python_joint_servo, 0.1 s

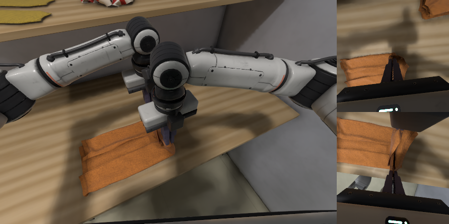R joints 80 17 -80 111 83 -100 70, 354 -16 894, 0 0 -100, 38 -92 0, 5. L joints 79 15 -76 86 73 -100 -90, 496 44 891, 8 4 -100, 38 -93 0, 3. Torso joints 330. Base. Head -3 52. Camera 146 -5 1293, 62 -3 -78, -5 -100 0
right.servo_j([1.393, 0.295, -1.402, 1.938, 1.452, -1.738, 1.226])
right.gripper.move(0.005)
left.servo_j([1.375, 0.267, -1.327, 1.506, 1.279, -1.749, -1.570])
left.gripper.move(0.003)
torso.move(0.330)
base.move(0.000, 0.000, 0.000)
head.move(-0.052, 0.901)

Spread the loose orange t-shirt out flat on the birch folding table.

right.servo_j([1.392, 0.242, -1.409, 1.917, 1.445, -1.739, 1.256])
right.gripper.move(0.000)
left.servo_j([1.364, 0.320, -1.320, 1.566, 1.283, -1.755, -1.564])
left.gripper.move(0.000)
